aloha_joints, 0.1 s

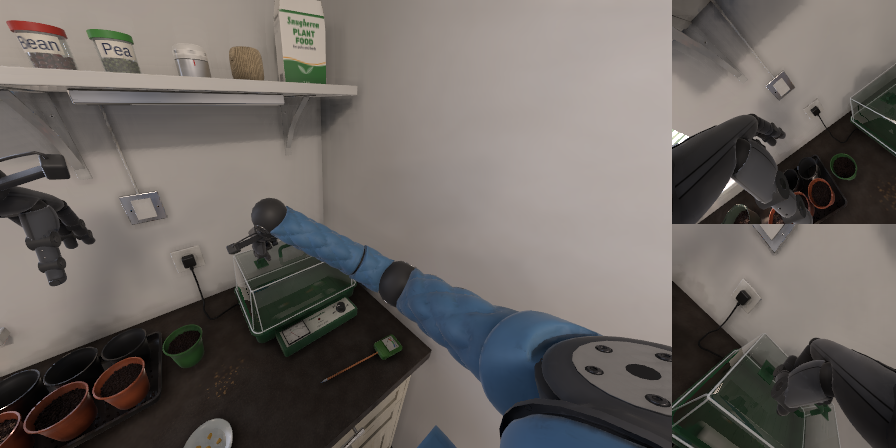R joints 62 23 -46 89 23 -90 34, 635 -187 275, 11 -17 -98, 99 2 11, 0, tips 36 64 79, 21 15 93, 6 44 75, -13 41 67. L joints 75 9 -30 88 27 -116 32, 582 134 440, 0 0 -100, -100 0 0, 96, tips 17 13 122, 29 -106 123, 6 -107 125, -18 -107 121. Torso joints 532. Camera 99 -52 654, 73 -50 -47, -57 -82 0
[1.317, 0.163, -0.517, 1.532, 0.474, -2.021, 0.563, 1.00, 0.017, 0.013, 0.122, 0.029, -0.106, 0.123, 0.006, -0.107, 0.125, -0.018, -0.107, 0.121, 1.074, 0.397, -0.798, 1.549, 0.395, -1.564, 0.599, 0.00, 0.036, 0.064, 0.079, 0.021, 0.015, 0.093, 0.006, 0.044, 0.075, -0.013, 0.041, 0.067, 0.532]

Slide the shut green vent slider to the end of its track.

[1.317, 0.163, -0.517, 1.532, 0.475, -2.021, 0.563, 1.00, 0.017, 0.013, 0.122, 0.029, -0.106, 0.123, 0.006, -0.107, 0.125, -0.018, -0.107, 0.121, 1.076, 0.386, -0.806, 1.532, 0.381, -1.552, 0.600, 0.00, 0.030, 0.043, 0.088, 0.023, 0.048, 0.117, 0.006, 0.044, 0.075, -0.013, 0.041, 0.067, 0.532]
